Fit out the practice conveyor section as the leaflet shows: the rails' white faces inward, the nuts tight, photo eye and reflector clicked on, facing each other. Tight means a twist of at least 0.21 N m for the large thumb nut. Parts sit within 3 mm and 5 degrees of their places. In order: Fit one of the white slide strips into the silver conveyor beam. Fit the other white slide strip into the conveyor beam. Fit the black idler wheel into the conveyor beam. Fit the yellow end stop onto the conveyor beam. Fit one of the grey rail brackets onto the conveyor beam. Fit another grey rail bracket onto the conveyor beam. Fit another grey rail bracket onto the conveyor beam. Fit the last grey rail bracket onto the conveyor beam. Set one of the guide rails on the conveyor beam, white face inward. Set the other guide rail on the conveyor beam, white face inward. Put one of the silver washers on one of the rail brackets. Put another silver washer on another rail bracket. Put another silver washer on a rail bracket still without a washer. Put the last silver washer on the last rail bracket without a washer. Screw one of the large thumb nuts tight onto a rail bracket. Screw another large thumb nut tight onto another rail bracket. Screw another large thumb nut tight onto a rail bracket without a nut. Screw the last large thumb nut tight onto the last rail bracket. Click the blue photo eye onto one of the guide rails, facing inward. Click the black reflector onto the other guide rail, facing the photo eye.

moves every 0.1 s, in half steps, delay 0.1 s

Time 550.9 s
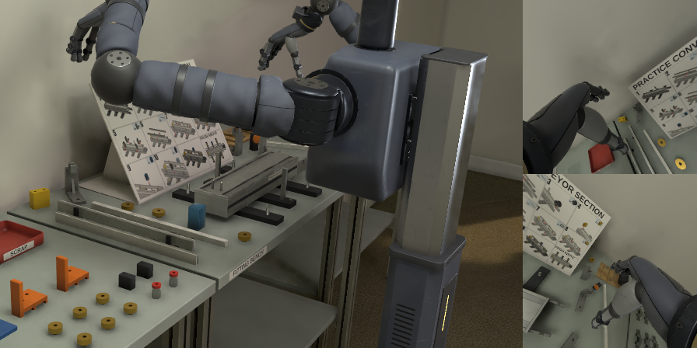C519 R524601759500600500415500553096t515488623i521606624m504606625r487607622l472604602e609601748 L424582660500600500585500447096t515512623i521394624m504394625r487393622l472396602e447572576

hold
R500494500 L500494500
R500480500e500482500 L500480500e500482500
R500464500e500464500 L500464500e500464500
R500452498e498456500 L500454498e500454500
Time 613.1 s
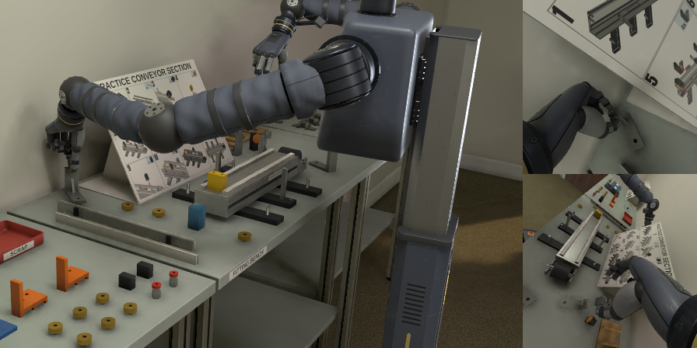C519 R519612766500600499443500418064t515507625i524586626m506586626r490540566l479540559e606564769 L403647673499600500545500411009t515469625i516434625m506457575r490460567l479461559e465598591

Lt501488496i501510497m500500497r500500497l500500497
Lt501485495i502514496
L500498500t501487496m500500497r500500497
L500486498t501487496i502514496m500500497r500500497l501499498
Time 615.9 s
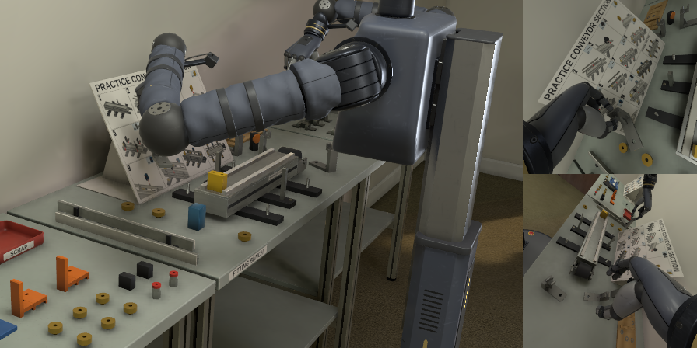C519 R547612767501600499434500425064t515507625i524586626m506586626r490540566l479540559e635564759 L459620674501600500535500406007t514467624i515436625m506455563r490457556l478458551e471592574

B451503444
B461502455
R490500500 B475501472
hold
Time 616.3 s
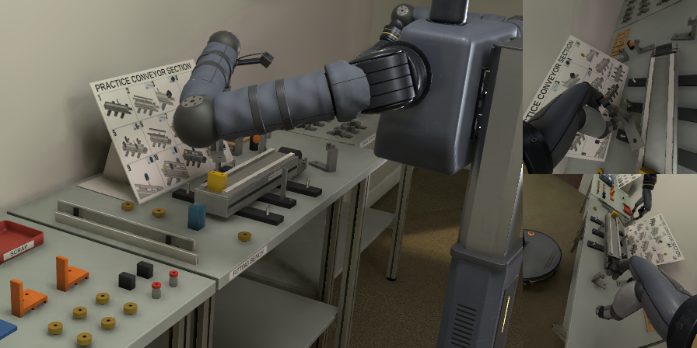C519 R592611760500600500422499438064t515507625i524586626m506586626r490540566l479540559e675563739 L489619685500600500518500402007t514467624i515436625m506455563r490457556l478458551e482592584

R488502504 L490504502
hold
L496502500t502487496
R506498498
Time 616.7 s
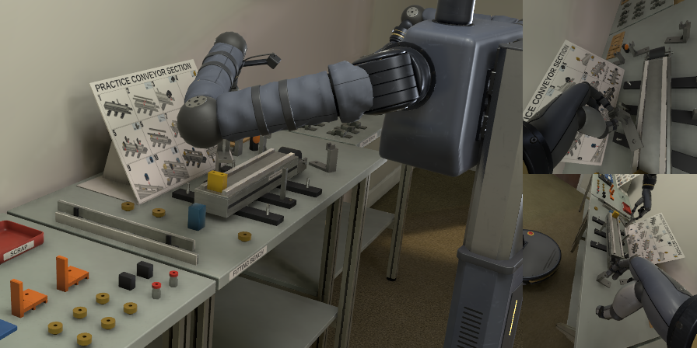C519 R595612760500600499421500439064t515507625i524586626m506586626r490540566l479540559e679564736 L491620686500600500516500401007t514467624i515436625m506455563r490457556l478458551e483592584

hold
hold
hold
hold
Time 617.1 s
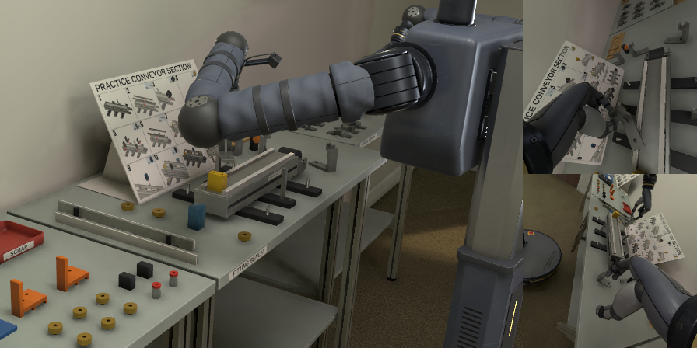C519 R596611759500600499421499439064t515507625i524586626m506586626r490540566l479540559e679564736 L492619685500600500516500401007t515467624i515436625m506455563r490457556l478458551e483592585

hold
L512498482500490500500
L525498467500476500500
L531500453500460500500
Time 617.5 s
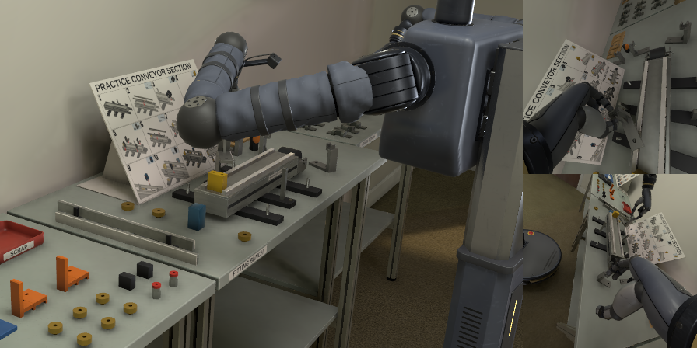C519 R595612760500600499421500439064t515507625i524586626m506586626r490540566l479540559e679564736 L491620685500600500517500401007t515467624i515436625m506455563r490457556l478458551e483592584

L535500445500448500500
L537500443500440500500
L539502443498436500500
L539508443498436500500
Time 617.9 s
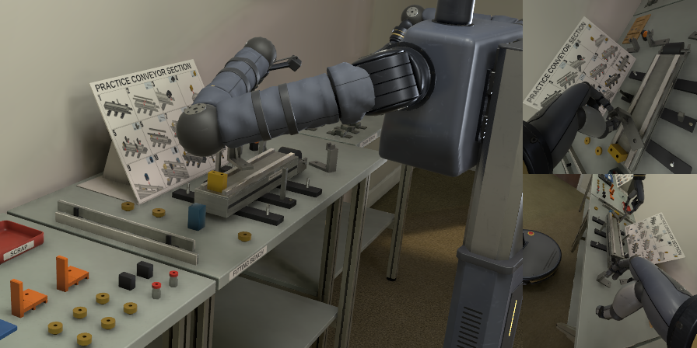C519 R595612759500600499421500439064t515507625i524586626m506586626r490540566l479540559e679564736 L499620673500600501553501415007t515467624i515436625m506455563r490457556l478458551e484594579

L539518443498438500500e507520524
L535536449498450500500e504510514
L527550459498466500500e500496504
L515550474498482500500e498492496
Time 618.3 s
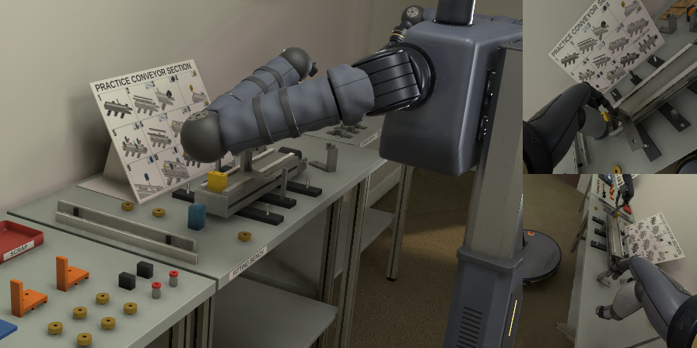C519 R595612760500600499421500439064t515507625i524586626m506586626r490540566l479540559e679564736 L508624661500600501584500446007t515467624i515436625m506455563r490457556l478458551e485598582

L506542490498492500500e500500496
L502524500e500502500
hold
L500500500
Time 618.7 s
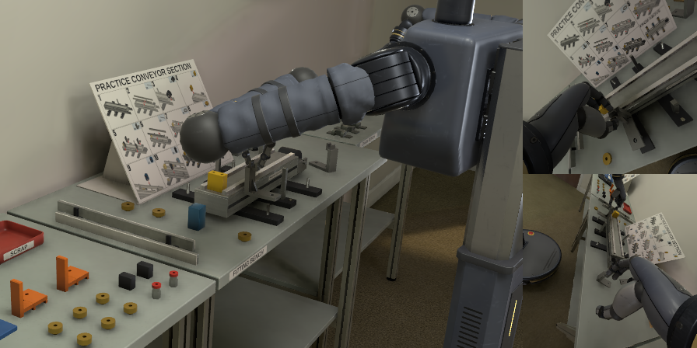C519 R595612759500600499421500439064t515507625i524586626m506586626r490540566l479540559e679564736 L510633658500600500588500453007t515467624i515436625m506455563r490457556l478458551e485598581

hold
hold
L496506502
L494514504502500500500
